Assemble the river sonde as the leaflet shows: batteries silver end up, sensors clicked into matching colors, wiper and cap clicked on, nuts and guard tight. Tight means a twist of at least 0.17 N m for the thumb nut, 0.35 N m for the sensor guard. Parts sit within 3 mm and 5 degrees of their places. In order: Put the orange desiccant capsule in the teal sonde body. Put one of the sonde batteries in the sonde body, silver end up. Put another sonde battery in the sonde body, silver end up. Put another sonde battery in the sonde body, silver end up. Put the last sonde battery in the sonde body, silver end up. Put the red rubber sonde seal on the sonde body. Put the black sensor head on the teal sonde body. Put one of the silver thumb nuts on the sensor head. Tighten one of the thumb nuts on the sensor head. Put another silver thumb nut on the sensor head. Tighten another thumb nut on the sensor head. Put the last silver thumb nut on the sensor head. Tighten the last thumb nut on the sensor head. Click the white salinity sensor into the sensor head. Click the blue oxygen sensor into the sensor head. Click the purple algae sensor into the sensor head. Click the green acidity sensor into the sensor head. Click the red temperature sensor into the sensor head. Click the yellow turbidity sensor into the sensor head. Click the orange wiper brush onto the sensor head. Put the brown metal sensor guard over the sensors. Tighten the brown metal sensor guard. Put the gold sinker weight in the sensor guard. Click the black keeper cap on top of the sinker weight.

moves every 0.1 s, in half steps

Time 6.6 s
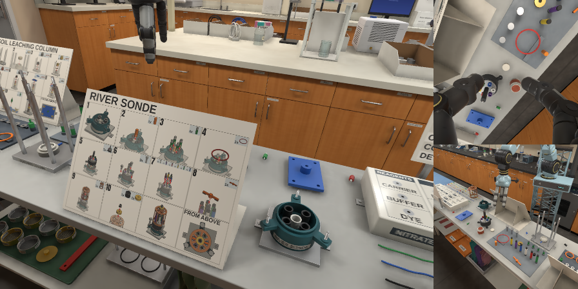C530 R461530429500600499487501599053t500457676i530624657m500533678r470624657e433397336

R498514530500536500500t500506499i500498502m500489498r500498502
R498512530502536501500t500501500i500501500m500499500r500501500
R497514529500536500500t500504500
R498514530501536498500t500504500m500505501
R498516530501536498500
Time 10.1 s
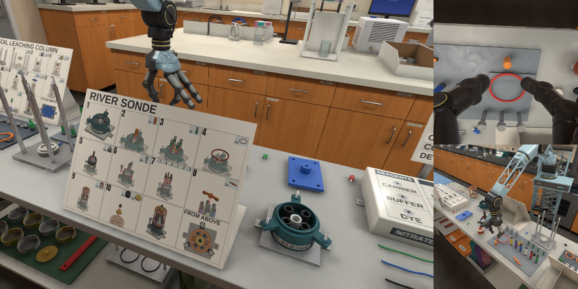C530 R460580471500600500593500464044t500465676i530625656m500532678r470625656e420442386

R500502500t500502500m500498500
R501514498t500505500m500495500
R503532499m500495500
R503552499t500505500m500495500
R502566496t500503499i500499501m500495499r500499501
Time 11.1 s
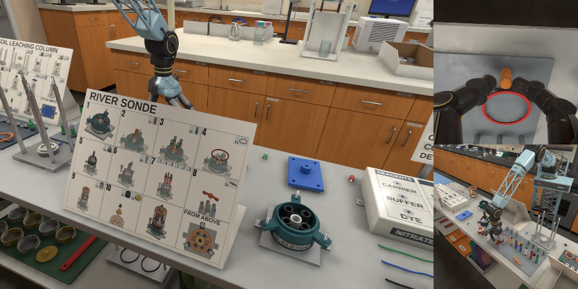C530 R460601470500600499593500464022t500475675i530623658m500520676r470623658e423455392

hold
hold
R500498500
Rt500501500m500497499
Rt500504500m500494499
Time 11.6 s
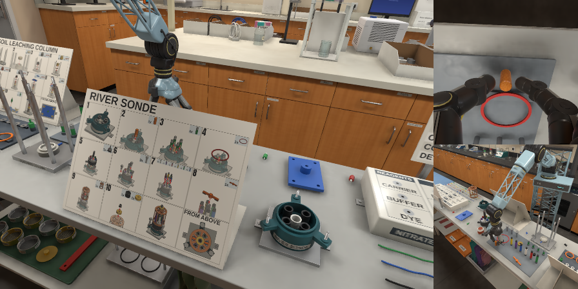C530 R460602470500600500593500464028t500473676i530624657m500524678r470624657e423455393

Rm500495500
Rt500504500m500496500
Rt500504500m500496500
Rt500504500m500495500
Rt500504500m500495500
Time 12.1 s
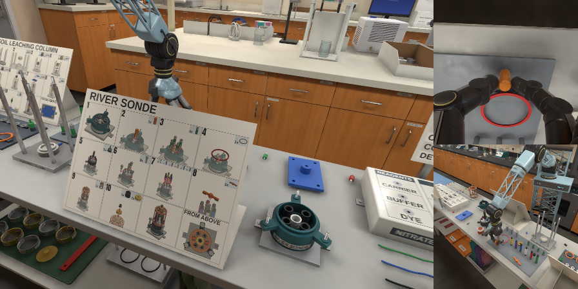C530 R460602469500600500593500464016t500478676i530624657m500517678r470624657e423455393

Rt500501500m500498499
Rt500505498i500498502m500492496r500498502
Rt500509496i500494505m500485493r500494505
Rt500511496i500490508m500484493r500490508
Rm500484493
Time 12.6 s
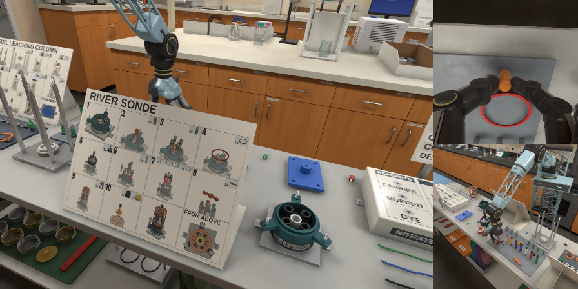C530 R460602469500600500593500464012t500480675i530617664m500516677r470617664e423455393

Ri500492506m500484494r500492506
Ri500492505r500492505
Ri500492505r500492505
R500496500i500492505r500492505
R500476500i500492505r500492505
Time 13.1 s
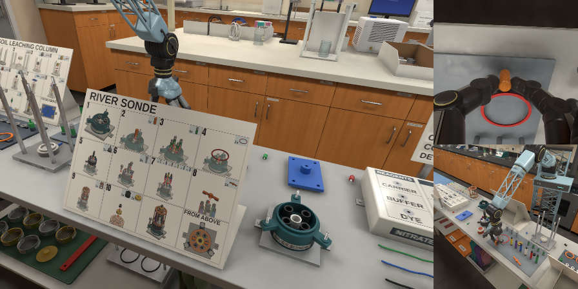C530 R460602469500600500593500464012t500480675i530605672m500516677r470605672e423455392

R501452498i500493504r500493504
R504424495
R510410491
R527410477i500498501r500498501
R542422461
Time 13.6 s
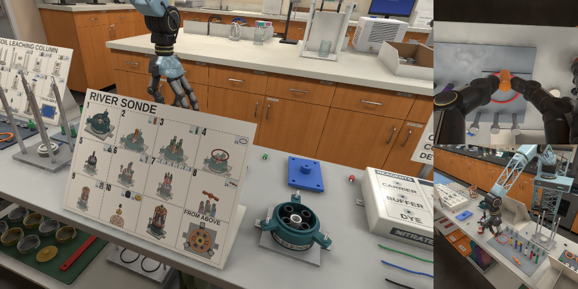C530 R463584467500600500593500464012t500480675i530599675m500516677r470599675e422442386

R559440447
R566454441
R571462439
R571462439
R573462435
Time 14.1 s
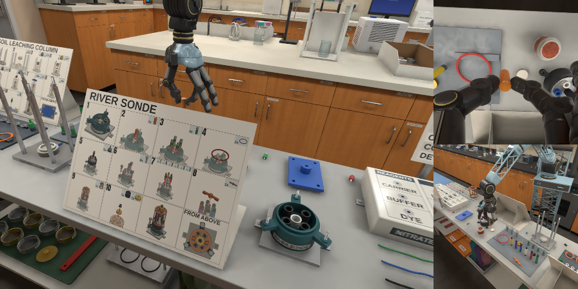C530 R480571452500600500593500464012t500480675i530598675m500515677r470598675e430430376

R573462435
R573464435
R573470435
R575474434
R575478434
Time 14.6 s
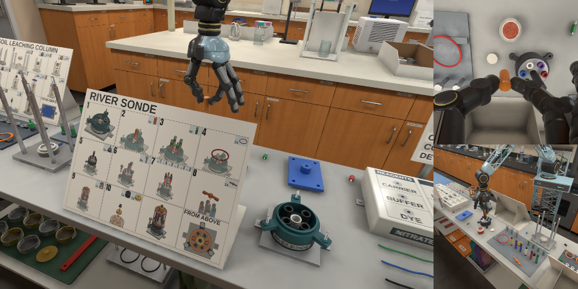C530 R499562435500600500593500464012t500480675i530598675m500515677r470598675e439422366

R575484434
R575490434
R575498434e548494468
R576502432
R578504433
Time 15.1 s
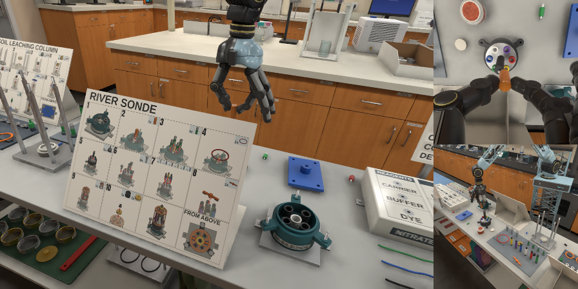C530 R521561416500600500593500464012t500480675i530598675m500515677r470598675e450419358

R578504433
R577506435
R578506433
R576506432
R576506432
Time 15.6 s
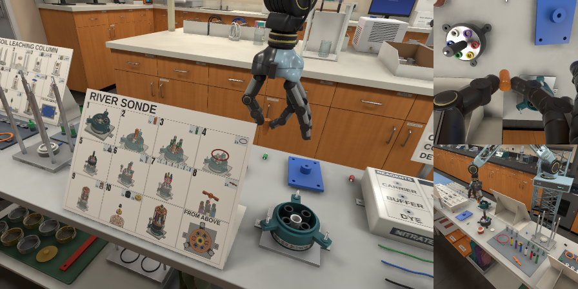C530 R541562398500600500593500464012t500480675i530598675m500515677r470598675e462421351

R574506431
R573508429
R565514423
R552520416
R531530411
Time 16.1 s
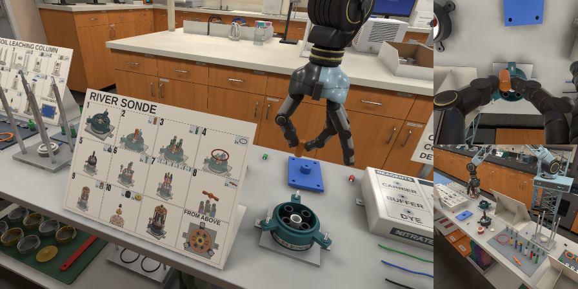C530 R558566378500600500593500464012t500480675i530598675m500515677r470598675e474424343

R508536408
R488538408
R480536414
R479530431
R484524454
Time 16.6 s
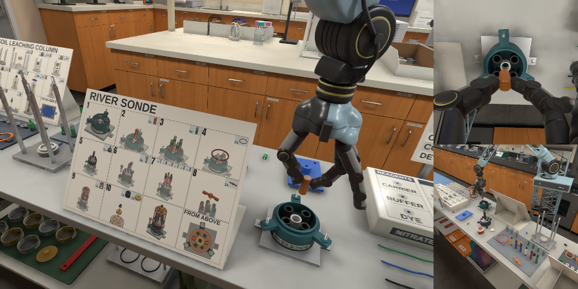C530 R555575358500600500593500464012t500480675i530598675m500515677r470598675e478421334

R492512477
R497504492
hold
hold
R500514500
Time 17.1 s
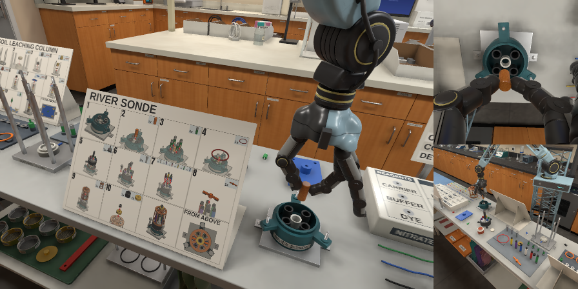C530 R554576355500600500593500464012t500480675i530598675m500515677r470598675e479421333

R501528498499500497500
R500546500
R499552502498500495500
R499548502
R497532501
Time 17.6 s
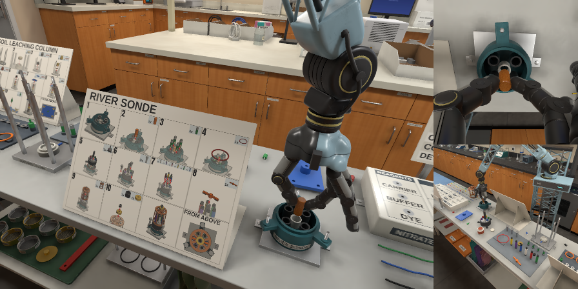C530 R554588355503600498593497464012t500480675i530598675m500515677r470598675e482427337

R498516499501500498500
hold
hold
hold
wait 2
R500504500
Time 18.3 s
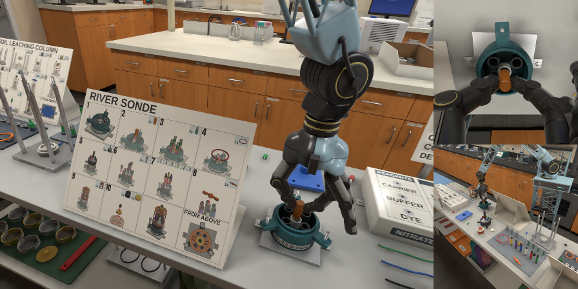C530 R554589355503600499593496464012t500480675i530598675m500515677r470598675e483428337

R502508501
R502510501
R500510500
R498510499
R498510499
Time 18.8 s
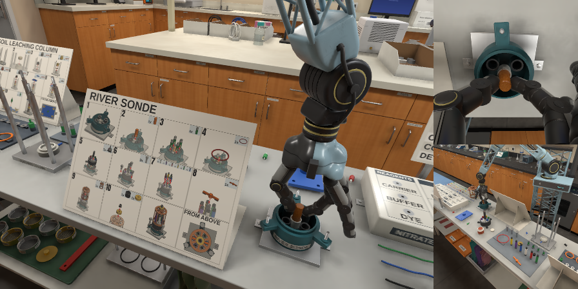C530 R554592355503600499593496464012t500480675i530598675m500515677r470598675e484430338

R500510500
R501510498
R499510497
R500512500
R500512500
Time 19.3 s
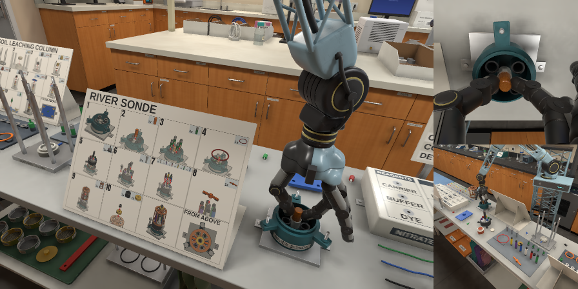C530 R554595355503600499593497464012t500480675i530598675m500515677r470598675e485432338

R500510500
hold
hold
Rt500508497i500499500m500488495r500499500
Rt500503499m500496499
Rt500499500i500501500m500501500r500501500
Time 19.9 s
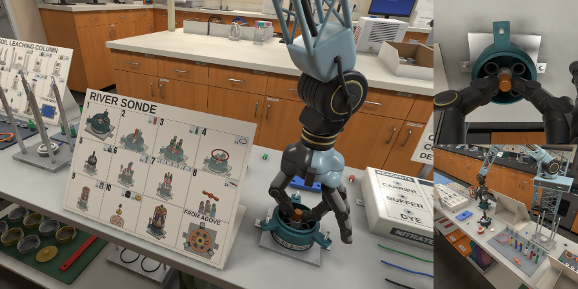C530 R554596355503600499593497464013t500480675i530597675m500516678r470597675e486433338

Ri500501500r500501500
Rt500499500
Rt500499500m500500499
Rt500496500m500502500
Rt500496500m500503500
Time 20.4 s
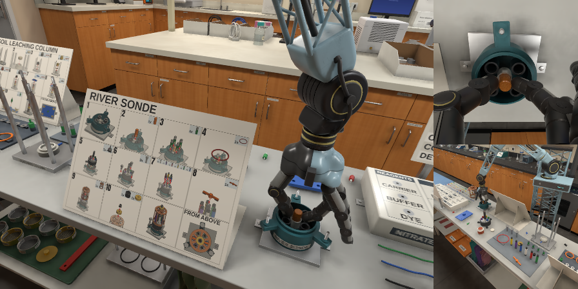C530 R554596355503600499593496464017t500478675i530598675m500518677r470598675e486433338

Rt500496500
Rt500497500
R500498500t500499500
R500488500t500501500i500512493m500502500r500512493
R500474500501500503500i500515491r500515491
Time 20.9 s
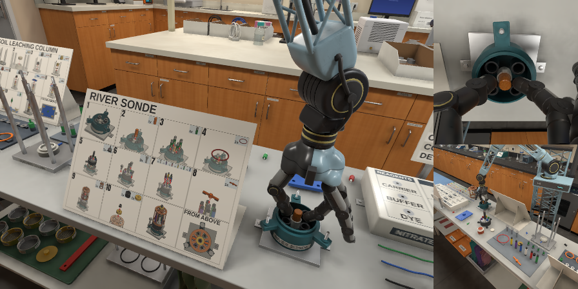C530 R554594355503600499593497464023t500474675i530605672m500521678r470605672e486432338

R500460500i500515490m500502500r500515490
R501454498500500504500i500512491r500512491
R500460500500500504500t500500501i500511491r500511491
R500470500i500509493r500509493
R500486500501500503500
